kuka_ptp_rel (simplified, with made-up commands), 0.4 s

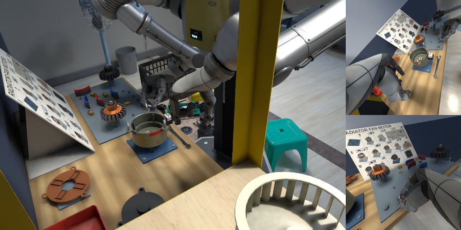R joints 109 5 -110 126 -119 104 48, 430 -8 19, 65 33 -69, 45 -89 0, 8, tips 16 33 134, 17 66 135, 7 49 68, -11 47 60. L joints 112 93 -123 105 -43 40 131, 550 321 166, 0 0 -100, -58 82 0, 31, tips 13 -18 134, 16 -83 135, 7 -47 80, -11 -44 71. Torso joints 656. Base. Camera 930 704 553, -53 -63 -56, -72 69 -8

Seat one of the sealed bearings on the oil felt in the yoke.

R: PTP_REL {A1 0.51, A2 0.45, A3 0.52, A4 0.65, A5 0.50, A6 0.16, A7 -0.02}
R: GRIP(0.0)
L: GRIP(30.6)
